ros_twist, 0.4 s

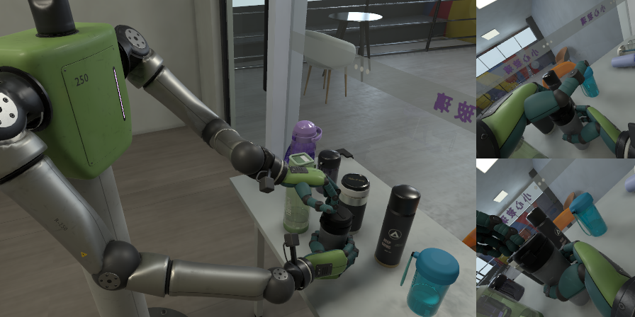R 645 57 95, 3 98 -18, 100 -3 1, 55, tips 15 12 124, 21 81 125, 4 81 125, -12 82 122, -28 80 109. L 613 33 193, 41 0 -91, -86 -34 -39, 0, tips 112 -53 51, 21 -67 125, 4 -68 124, -13 -68 121, -27 -71 109. Camera 585 -610 716, -22 82 -52, 97 25 -2

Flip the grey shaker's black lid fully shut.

right_twist: {linear: {x: 0.000, y: 0.000, z: 0.000}, angular: {x: 0.00, y: 0.00, z: 0.00}}
right_gripper: {position: 0.040}
right_thumb: {thumb_x: 0.000, thumb_y: 0.000, thumb_z: 0.000}
right_index: {index_x: 0.000, index_y: 0.000, index_z: 0.000}
right_middle: {middle_x: 0.000, middle_y: 0.000, middle_z: 0.000}
right_ring: {ring_x: 0.000, ring_y: 0.000, ring_z: 0.000}
right_little: {little_x: 0.000, little_y: 0.000, little_z: 0.000}
left_twist: {linear: {x: -0.001, y: 0.000, z: -0.026}, angular: {x: 0.00, y: 0.00, z: 0.00}}
left_gripper: {position: 0.000}
left_thumb: {thumb_x: 0.002, thumb_y: 0.002, thumb_z: -0.002}
left_index: {index_x: 0.000, index_y: 0.000, index_z: 0.000}
left_middle: {middle_x: 0.003, middle_y: 0.006, middle_z: -0.002}
left_ring: {ring_x: 0.000, ring_y: 0.000, ring_z: 0.000}
left_little: {little_x: 0.000, little_y: 0.000, little_z: 0.000}
